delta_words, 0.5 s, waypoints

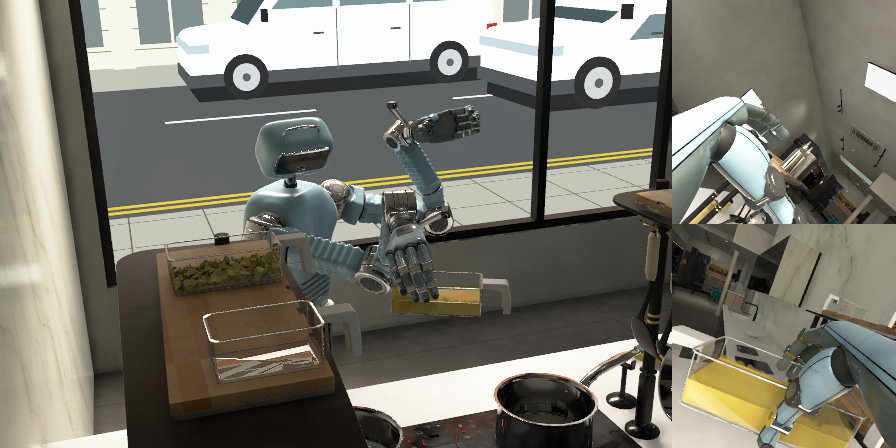R 160 612 1403, 28 88 -37, -15 -34 -93, 81, tips 16 41 128, 24 139 128, 6 138 127, -12 138 122, -28 150 106. L 265 412 2003, -23 -7 -97, -94 29 20, 108, tips 16 -23 126, 25 -155 127, 7 -155 127, -11 -156 122, -28 -156 103. Camera 1050, -1 32 95, 100 3 0

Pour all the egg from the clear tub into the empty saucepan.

R left 1 down 38 away 1 tipaway 0 close 15t501520501i500482502m500491500r500495501l500498501 L left 1 down 40 away 1 tipaway 0
